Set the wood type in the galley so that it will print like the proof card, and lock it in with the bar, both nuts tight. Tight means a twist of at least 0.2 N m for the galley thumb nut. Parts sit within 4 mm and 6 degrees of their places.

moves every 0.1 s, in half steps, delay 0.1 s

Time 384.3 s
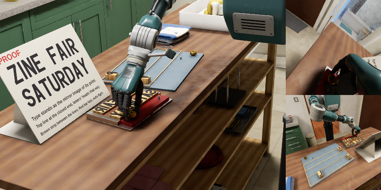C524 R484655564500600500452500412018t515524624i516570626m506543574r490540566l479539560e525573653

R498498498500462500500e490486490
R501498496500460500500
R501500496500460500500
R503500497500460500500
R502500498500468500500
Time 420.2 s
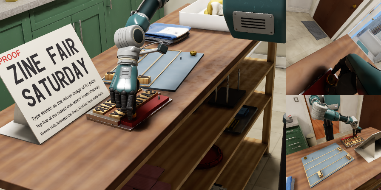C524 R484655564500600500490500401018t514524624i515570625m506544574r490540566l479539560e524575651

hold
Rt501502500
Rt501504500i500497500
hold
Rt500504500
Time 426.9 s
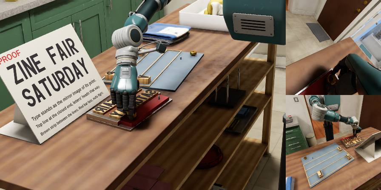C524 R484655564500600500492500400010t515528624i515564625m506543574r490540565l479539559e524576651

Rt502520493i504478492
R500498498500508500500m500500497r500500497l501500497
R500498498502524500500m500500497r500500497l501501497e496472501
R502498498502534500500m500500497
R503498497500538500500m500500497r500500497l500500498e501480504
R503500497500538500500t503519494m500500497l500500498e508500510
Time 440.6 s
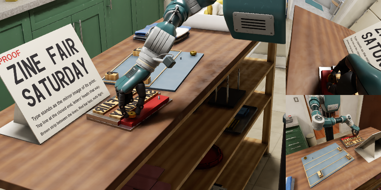C524 R484655564500600499408499461010t515529624i515564625m506545562r490543556l478541551e533595652

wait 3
Rt501511497i502489497
Rt500501500i500499500
Rt500499500i500501500
Rt500499500i500502500
Rt500498500i500502500
Rt500498500i500502500
Rt501496500i500503500
Rt500498500m500499503r500499502l500499501
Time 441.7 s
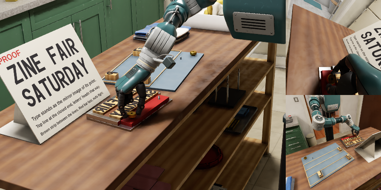C524 R484655564500600500408500461017t515525624i515568626m506545562r490543556l478541551e533596652

Rm500498507r500499504l500499503
Rm500498507r500497505l501497504
R502500498500492500500m500498505r500499506l501499505
R502500498500478500500m500499503
R500500498500466500500m500500502r500500504l500500502
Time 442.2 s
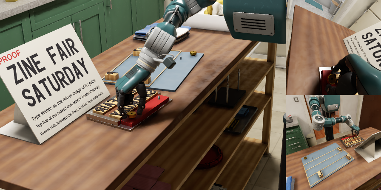C524 R484655564500600500411500455017t515524624i515570626m507542571r490541563l479539557e533594653

R498500498500462500500m500500502l500500502
R501500496500460498500e485456511
R501500496500460500500m500501502l500500502
R501498496500462500500
R503498497500462500500
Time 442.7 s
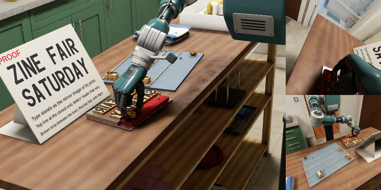C524 R484656564500600500431500428017t515524624i515570626m507543573r490540565l479539559e530585655

R503498497500462500500m500501501r500500501e477442495
R501500496500462500500
R498500498500462500500
R498500498500462500500e479458483
R498500498500462500500e490486490
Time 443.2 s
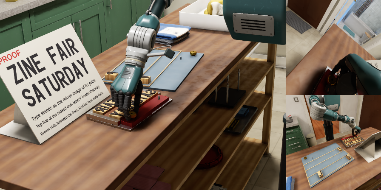C524 R484655563500600500458500409018t515524624i515570626m507544574r490540566l479539560e524571652

R501498496500460500500
R503500497500460498500
R502498498500460500500
R505500497500468500500
R502500498
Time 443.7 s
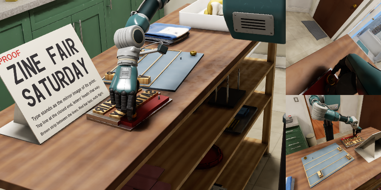C524 R484655563500600500489500401018t515524624i515570626m507544574r490540566l479539560e524575651

hold
R500500498500500500500
Rt500505500i500494500
hold
Ri500493500
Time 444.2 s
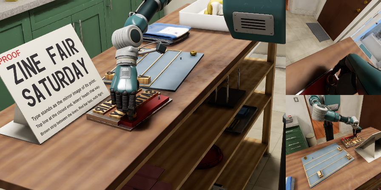C524 R484655563500600500491500400013t515526624i515565626m507544574r490540566l479539560e524576651

Rt500499500i500493500
Rt501505499i501493498
Rt502517495i503484494m500500497r500500497l500500498
Rt503528490i505476489l501500497
Rt503530489i505474488m500500497r500500497
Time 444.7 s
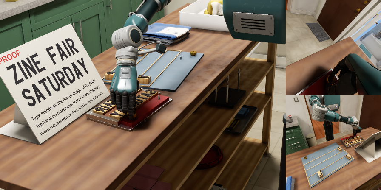C524 R484655563500600500491500400010t515528624i519562626m507544572r490540564l479539558e524576651

Ri501473488m500500497r500500497l501501497
Rt507528490m500500497
Rt509529490i503474489m500500497r500500497l500500498
Rm500500497r500500497l500500498
hold
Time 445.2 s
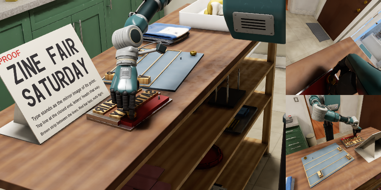C524 R484655563500600500491500400010t515528624i515562625m507544567r491540560l479540554e524576651

Rm500500497r499501497l500501498
hold
R500500498500508500500m500500497l500501498
R502500498500522500500
R502500498500534500500t503528489m500501498r500501499l500501499
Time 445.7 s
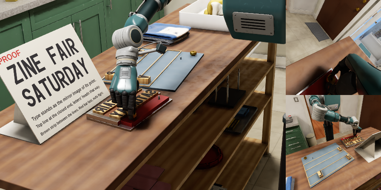C524 R484655564500600500485500401010t517529624i515562626m507544563r490541557l479541551e524575651

R502500498500538500500e504488509
R502500498500540500500e510504510
R502500498500540500500i505473488r500502499
R503500497500540500500
R505500497500538500500
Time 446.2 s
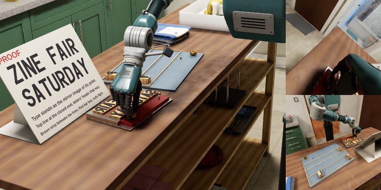C524 R484655564500600500453500412010t516529624i516563626m507545562r490543556l478542551e526575654

R505500497500538500500
R502500498500540498500
R502500498500540498500e514542501
R502500498502540500500
R502500498502540500500
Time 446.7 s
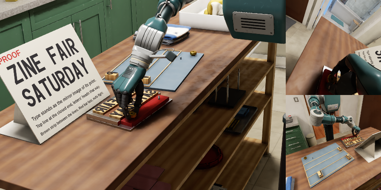C524 R484655564500600499427500432010t514529624i516563626m507545562r490543556l478542551e531586655

R500498498502540500500
R500498498500538500500
R502498498500538500500
R502498498500532500500
hold
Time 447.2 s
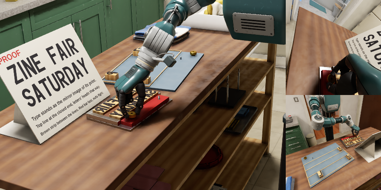C524 R484655564500600499409499459010t515530624i516563626m507545562r490543556l478542551e533596652

hold
hold
Rt502514496i501485495
Rt499500500i500499500
Rt500499500i500501500
Rt500499500i501501500
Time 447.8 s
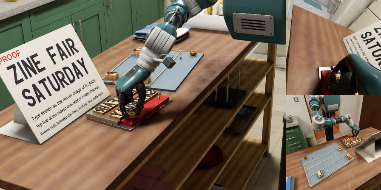C524 R484655564500600499408499461012t515528624i516565626m507545562r490543556l478542551e533596652

Rt500498500i500501500
Rt500497500i500502500
R500500498t501495500i500505499m500499504r500498504l500499503
Rt500497500i499504499m500498507
Rt500499500i499502499m500498508r500498507l501498506
Ri499500500m499500506r500500504l500499503
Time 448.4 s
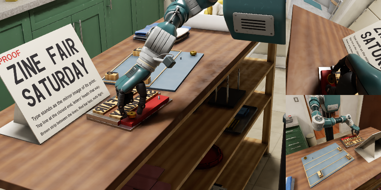C524 R484655564500600499408499461019t515523624i516570625m507543568r490541559l478541554e533596652

R500500498500492500500m499501505r500500504l500500503
R500500498500478500500m500500502l500500502e494474509
R500502498502466500500m500500502r500500502
R500500498502462500500r500499502l501499502
R503500497500460498500
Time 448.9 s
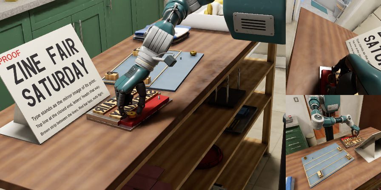C524 R484655564500600500416500446018t515524624i515571625m506543573r490541565l478540558e532591654

R501498496500460500500
R501500496500462500500
R500500498500462500500
R500498498498462500500
R500498498500462500500e473440490
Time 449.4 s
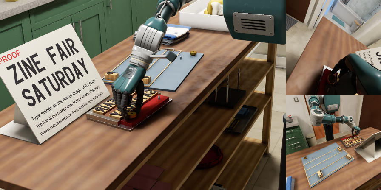C524 R484655564500600500438500421018t515524624i515571625m506543574r490540566l479539559e528580655

R501500496500462500500
R500500498500462500500e477454483
R500500498500462500500e490488490
R500500498500460500500
R503500497500460500500
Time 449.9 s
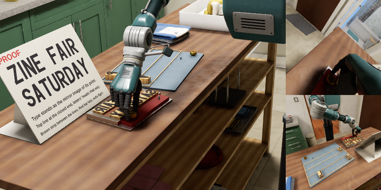C524 R484655564500600500467500406018t515524624i515571625m506543574r490540566l479539559e524572652

R503498497500460500500
R503500497500468498500
hold
hold
hold
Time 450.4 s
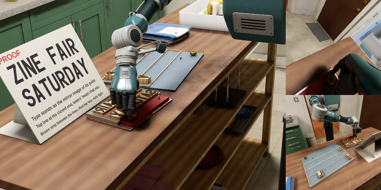C524 R484655564501600500491500400018t515524624i515571625m506543574r490540566l479539559e524576651

Rt500505500i500495500
hold
Ri500494500
Rt500504500i500494500
Rt500499500i500498500
Rt501510498i502489497m500500499r500500499l500500499
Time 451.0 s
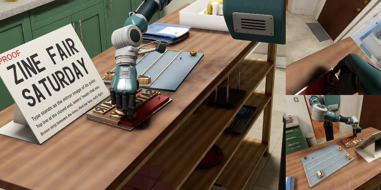C524 R484655564501600500491500400011t515528624i515565626m506543574r490540566l479539559e524576651

Rt502520493i504480492m500500497r500500497l500500498
R502500498t503528489i505473488l501500497
Rm500500497r500500497
Rt503527490i505473489m500500497r500500497l501500497
Rm500500497r500500497
Rm500500497r500500497l500500498
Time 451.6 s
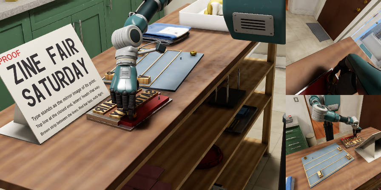C524 R484655564501600500491500400009t515530624i517563625m506543569r490540561l480539555e524576651

Rm500500497r500500497l500500498
R503498497500502500500
R503500497500514500500m500500497r500501498l500501498
R503500497500528500500
R503500497500538500500
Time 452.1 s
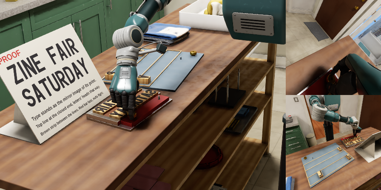C524 R484655564501600500482500402009t513530624i518563625m506543564r491541557l479540552e524574652

R502500498500538500500t507527490m500501499r499501499l500501499e501482506
R502498498500538500500e510506510
R502498498500540500500
R503500497502540500500m500501499r500502499l500501500
R503500497502540500500
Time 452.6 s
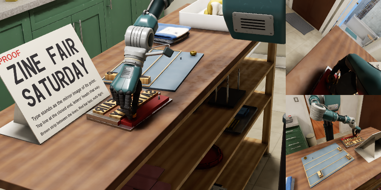C524 R484655564500600500450500413009t513530624i518563625m506545563r490542556l478541551e526576654

R503500497500540500500
R503500497500540500500t508527490
R503500497500538500500
R503500497500538500500
R503500497500540500500
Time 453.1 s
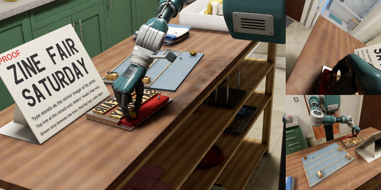C524 R484655564500600499425500434010t515530624i518563625m506545562r490543556l478542551e531588655

R503500497502540500500
R503500495502540500500
R503500495500536500500e501528484
R503500495500524500500
hold
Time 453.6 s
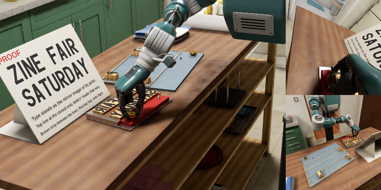C524 R484655564499600499408499460010t516530624i517563625m506545562r490543556l478542551e533596652

R503500495500502498500
Rt507527489
hold
Rt504514496i501486496
Rt499500500i500499500
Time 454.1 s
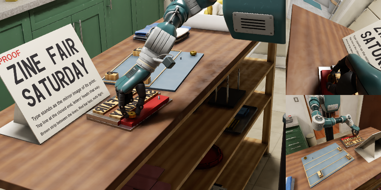C524 R484655564500600499408499461010t516530624i517564626m506545562r490543556l478542551e533596652

Rt499499500i500501500
Rt500499500i501501500
R501500496t501499500i501501500
R500500498t501498500i501502500
Rt501496500i500503500
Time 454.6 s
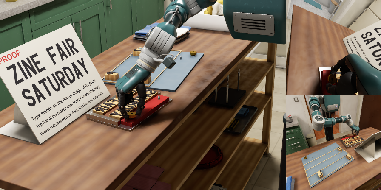C524 R484655563500600499408500461014t515527624i518567626m506545562r490543556l478542551e533596652

Rt500497500
Ri499501500m500499505r500500503l500500502
Ri498501499m500499506r500499504l500499503
R500500498500492500500m500500506r500498507l501497504
R500500498500478500500i498501500m500500506r500499504l501498505
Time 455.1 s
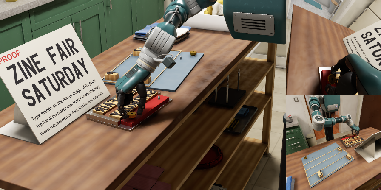C524 R484655563500600499409500459018t516524624i516569625m506544568r490542561l478540554e533596652

R500500498502466500500m500499505r500500503l500500503
R500500498502462500500r500500502l500500503
R500500498500460500500m500500502r500500502
R500500498500460500500
R500500498500462500500r500499501l500500501
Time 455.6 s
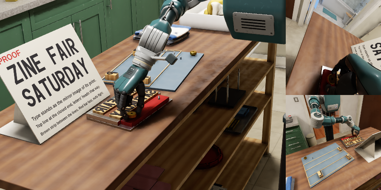C524 R484655564500600500426500433018t516524624i515570626m506543574r490541565l479539559e531587655

R501500496500462500500r500499501e480448500
R501500496498462500500
R500498498500462500500
R500500498500462500500
R500500498500460500500e479458485
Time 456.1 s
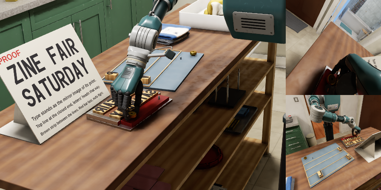C524 R484655564500600500452500412018t516524624i515570626m506544574r490540566l479539559e526575654

R500500498500462500500e488486489
R500500498500462500500
R502502498500460498500
R502500498500460500500
R503500497500468500500
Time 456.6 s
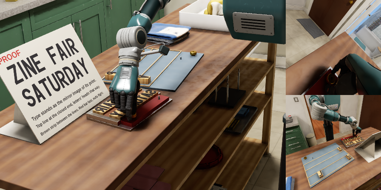C524 R484656564500600500484500401018t516524624i515570626m506544574r490540566l479539559e524575652

hold
hold
R502500498500500500500
Rt500505500i500494500
hold
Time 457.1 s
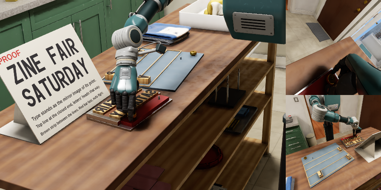C524 R484656564500600500491500400017t516525624i515569626m506544574r490540566l479539559e524577651

R501500496i500493500
Rt500504500i500498499
Rt500504499i501493498
Rt501515496i503484495m500500498r500500498l500500498
Rt502525491i504474490m500500497r500500497l501500497
Rt502527489i504472488m500500497r500500497
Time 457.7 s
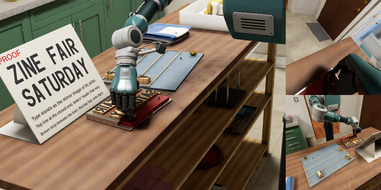C524 R484656564500600500491500400010t516529624i515563625m506544572r490540564l479539558e524577651

Rt502528489m500500497r500500497l501501497
Rm500500497r500500497
Rt505527490i501472488m500500497r500500497l500500498
Rm500500497r500500497l500500498
hold
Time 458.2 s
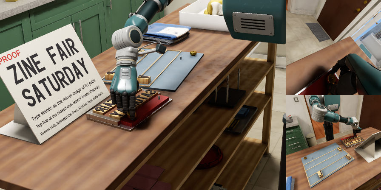C524 R484656564500600500491500400009t513529624i515563625m507544567r490540559l479540554e524577651

Rt507528489i505473489m500500497r500501498l500501498
hold
R500498500m500500497r500501498l500501498
hold
hold
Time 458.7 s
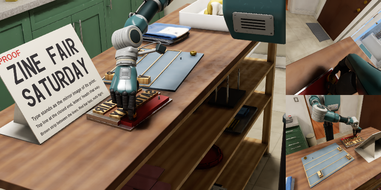C524 R484656564500600500491500400009t517530624i515564625m507544563r490541557l479541551e524577651

Rt502527490m500501499r499502499l500501500
hold
hold
R500498498500516500500
R500498498500530500500
R500498498502538500500
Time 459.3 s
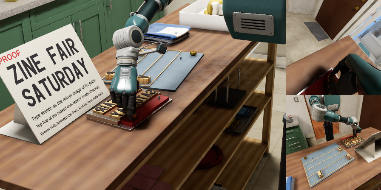C524 R484656564500600499482500402009t517530624i515564625m507545562r490543556l478542551e524575652

R500498498502538500500
R500498498500538500500
R502498498500540500500
R502498498500540500500
R502498498500540500500e518536512
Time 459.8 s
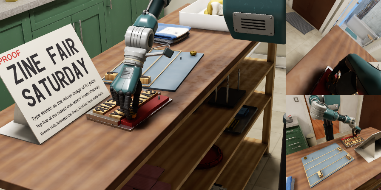C524 R484656564500600500450500413009t516530624i515563625m507545562r490543556l478542551e525574653

R502498498500540500500
R501498496500540500500
R500498498500540500500
R500498498500538500500
R500498498502538500500
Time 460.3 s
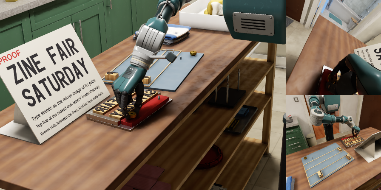C524 R484656564500600499424500435009t516530624i515564626m507545562r490543556l478542551e530586655

R501498496502538500500
R500496498500540500500
R498496498500536500500
R498496498500524500500e498514489
hold
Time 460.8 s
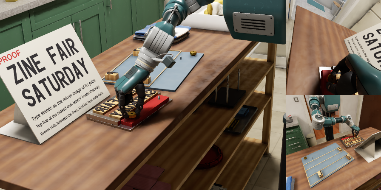C524 R484656564501600499408500460010t516529624i515563625m507545562r490543556l478542551e532594652

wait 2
Rt501515496i502486496
Rt499500500i500499500
R500498498t500499500i500501500
Rt500499500i500501500
Rt500499499i500502499
Rt500499500i500503500
